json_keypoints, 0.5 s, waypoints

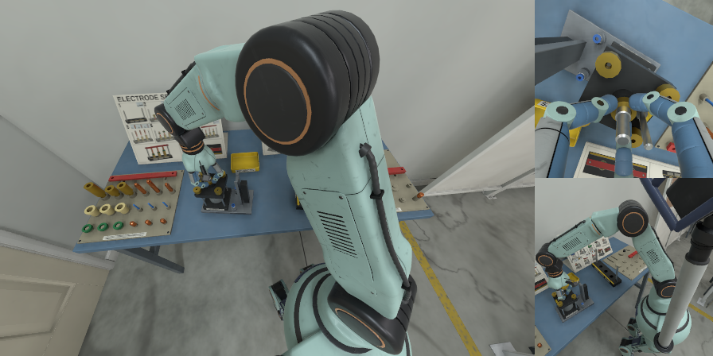R 442 221 1018, -3 0 -100, 45 89 -2, 18, tips 0 -16 145, 14 7 146, -17 10 146. Base. Head -24 54. Camera 39 180 1521, 53 -24 -81, -41 -91 0
{"arm": {"points": [445.7, 221.1, 1138.3, 433.5, 203.6, 1018.7, 450.8, 237.9, 1018.1], "thumb": [0.0, -16.3, 145.4], "index": [14.3, 6.6, 145.8], "middle": [-17.1, 9.7, 145.5]}, "base": [0.0, 0.0, 0.000], "head": [-0.419, 0.949]}

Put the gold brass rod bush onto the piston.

{"arm": {"points": [444.9, 220.8, 1136.2, 436.2, 210.7, 1016.4, 445.9, 229.9, 1016.1], "thumb": [0.0, -9.6, 142.1], "index": [3.3, 1.8, 140.3], "middle": [-7.3, 4.2, 141.2]}, "base": [0.1, -0.1, 0.000]}
